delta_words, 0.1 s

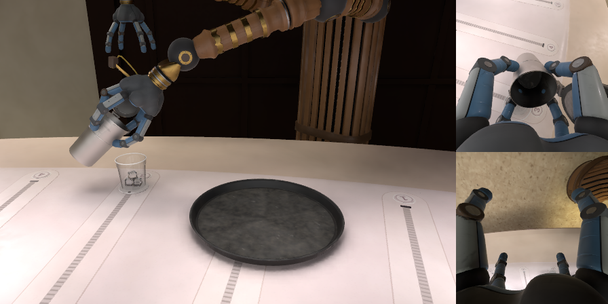R -434 121 1636, 0 100 0, 66 0 -75, 195, tips 0 -110 179, 109 0 179, 0 109 179, -109 0 179. L -322 275 898, -74 67 -9, -60 -60 52, 76, tips 0 48 178, 49 0 178, 0 -48 178, -47 -1 178. Camera 1442, 0 36 93, 100 1 0

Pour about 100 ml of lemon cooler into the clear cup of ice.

R right 0 tipaway 0i500500500m500500500 L right 3 down 9 near 31 tipnear 1 cw 1 tipleft 5 close 15t500471487i459500480m501540481r539504481
